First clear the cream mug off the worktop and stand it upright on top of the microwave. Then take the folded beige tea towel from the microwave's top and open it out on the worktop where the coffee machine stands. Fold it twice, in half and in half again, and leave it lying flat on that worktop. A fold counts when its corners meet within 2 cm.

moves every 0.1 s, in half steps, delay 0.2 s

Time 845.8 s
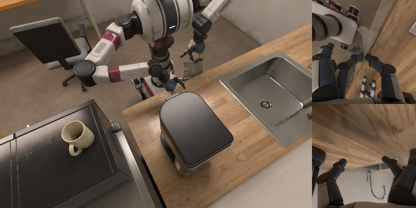C559 R531687376563576484524500597089t500446645i523602629m500553646r477600631e416637374 L553678431500600501573501432000t500511645i523422645m500494647r477417643e605573468

L524516458510504510500
L524516458508504509500
L524516458507506507500
L524516455507510507500
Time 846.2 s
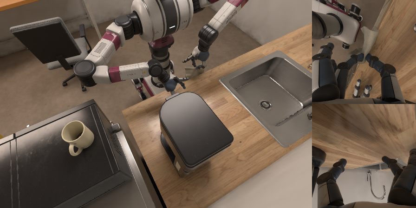C559 R531687376563576484524500597089t500446645i523602629m500553646r477600631e416637374 L557683423492599508572511431000t500511645i523422645m500494647r477417643e611582463

L524516455507514507500
L525516454507514507500
L524516453505514506500
L524516453504512504500
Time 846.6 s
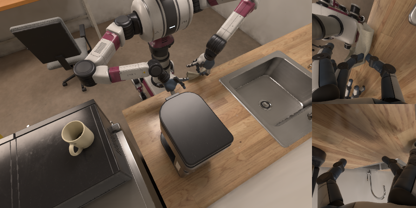C559 R531687376563576484524500597089t500446645i523602629m500553646r477600631e416637374 L562687414487598515566519427000t500511645i523422645m500494647r477417643e615591459

L525514451504512502500
L525514451504512502500
L525514451501512501500
L527514450501510501500
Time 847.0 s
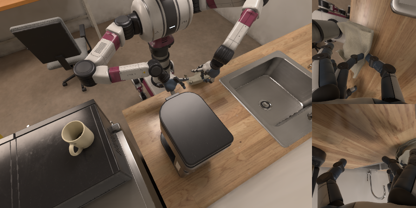C559 R531687376563576484524500597089t500446645i523602629m500553646r477600631e416637374 L568690404485597520558525422000t500511645i523422645m500494647r477417643e615600453

L525512451500510500500
L524514453499508499500
L524514455494506497500
L522512457493504496500
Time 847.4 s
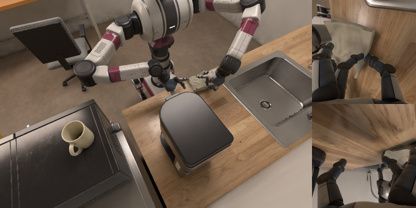C559 R531687376563576484524500597089t500446645i523602629m500553646r477600631e416637374 L573693394485596524552528419000t500511645i523422645m500494647r477417643e612607447

L522512460493504496500
L519512462493504496500
L512508478
L506502492
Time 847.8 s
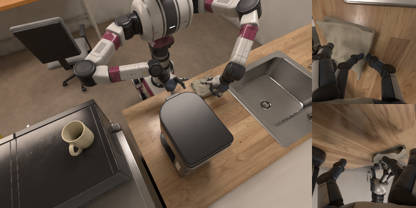C559 R531687376563576484524500597089t500446645i523602629m500553646r477600631e416637374 L578696384488597521548524416000t500511645i523422645m500494647r477417643e608611442

L501500499
L500500500499500499500
hold
hold
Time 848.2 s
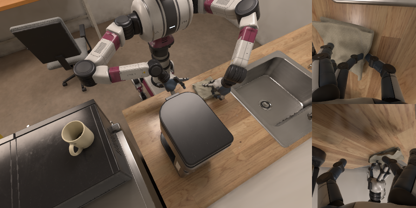C559 R531687376563576484524500597089t500446645i523602629m500553646r477600631e416637374 L580697380490598519547522415000t500511645i523422645m500494647r477417643e607612441

L500500500496500498500t500487494i500498499m500521488r500497498
L500502497492500497500t500499498i500489494m500505495r500489493
L502502496490500495500t500513500i500483490m500485499r500483488
L502502496490500495500t500518500i500483489m500479499r500485489
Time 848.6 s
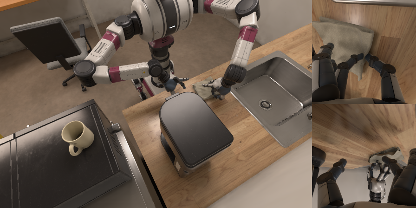C559 R531687376563576484524500597089t500446645i523602629m500553646r477600631e416637374 L580697380491598518548520414000t500511645i523422645m500494647r477417643e607612441

L502502496490500495500t500519501i500485489m500477501r500492493
L503502494490500495500t500512500i500490492m500487501r500495496
L507500487492500494500t500505500r500495495
L512502478493500496500
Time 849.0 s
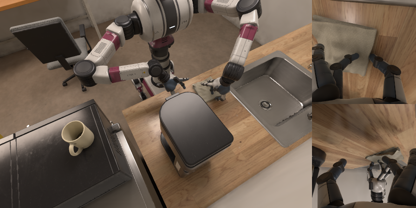C559 R531687376563576484524500597089t500446645i523602629m500553646r477600631e416637374 L580697379494599510548512413030t500525645i523404634m500477646r477403634e608609443

L515502472494500497500
L515496475494500497500
L510470482r500498498
L505440490t500504500m500496500
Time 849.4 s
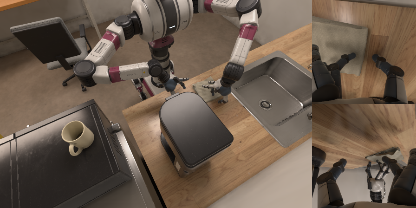C559 R531687376563576484524500597089t500446645i523602629m500553646r477600631e416637374 L583698375497600505548506413040t500530645i523398629m500472647r477401632e608610442

L498422516499500499500t500513500m500488500r500498498
L490416539t500514500m500486500
L487416559497500497500r500498498
L484418567
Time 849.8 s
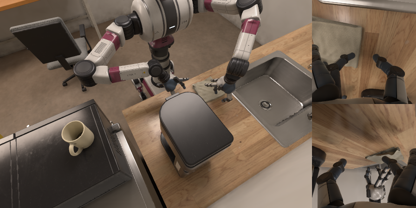C559 R531687376563576484524500597089t500446645i523602629m500553646r477600631e416637374 L584687374498600503549503413047t500533645i523398629m500468647r477403634e608604444

L483418569499500499500
L483424566t500502500
L488452542500500500500
L495484515r500495496
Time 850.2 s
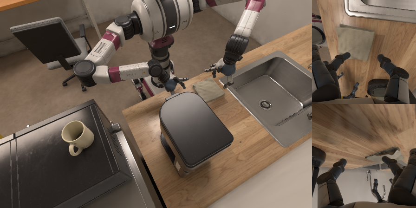C559 R531687376563576484524500597089t500446645i523602629m500553646r477600631e416637374 L581669387500600500549500413068t500543645i523398629m500458647r477405635e612590457

L500500500
Lr500496497
Lr500496496
Lr500496497
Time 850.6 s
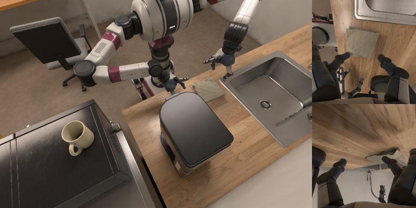C559 R531687376563576484524500597089t500446645i523602629m500553646r477600631e416637374 L579663392500600500549500413069t500544645i523398629m500458647r477402634e613586462

hold
hold
hold
R479498509500490503500t500497500m500502500 L497510503500486500500t500496500m500504500
